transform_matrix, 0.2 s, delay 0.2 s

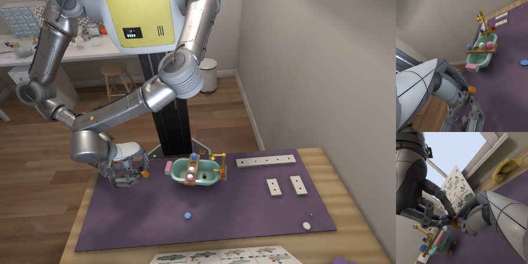R 498 -76 106, 1 100 -9, 100 -1 0, 0, tips 19 52 128, 25 61 134, 6 53 130, -11 46 60. L 495 -63 142, -1 1 -100, 65 -76 -1, 6, tips 17 -38 134, 27 -64 136, 7 -58 135, -11 -46 60. Base. Camera 947 163 780, -69 1 -72, 6 100 -5
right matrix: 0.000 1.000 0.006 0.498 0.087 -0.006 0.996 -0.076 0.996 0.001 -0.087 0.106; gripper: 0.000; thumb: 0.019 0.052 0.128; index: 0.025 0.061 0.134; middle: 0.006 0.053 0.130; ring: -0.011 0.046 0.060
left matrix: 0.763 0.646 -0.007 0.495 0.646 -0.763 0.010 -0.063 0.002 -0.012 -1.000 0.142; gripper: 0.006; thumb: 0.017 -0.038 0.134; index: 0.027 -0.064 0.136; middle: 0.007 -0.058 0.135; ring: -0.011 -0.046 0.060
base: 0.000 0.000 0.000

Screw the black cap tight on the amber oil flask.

right matrix: -0.003 1.000 0.002 0.497 0.087 -0.002 0.996 -0.074 0.996 0.003 -0.087 0.106; gripper: 0.007; thumb: 0.016 0.036 0.135; index: 0.026 0.065 0.136; middle: 0.007 0.062 0.135; ring: -0.011 0.043 0.071
left matrix: 0.764 0.646 0.001 0.494 0.646 -0.764 0.001 -0.066 0.001 0.000 -1.000 0.142; gripper: 0.000; thumb: 0.013 -0.046 0.131; index: 0.024 -0.052 0.132; ring: -0.011 -0.046 0.061
base: 0.000 0.000 -0.001
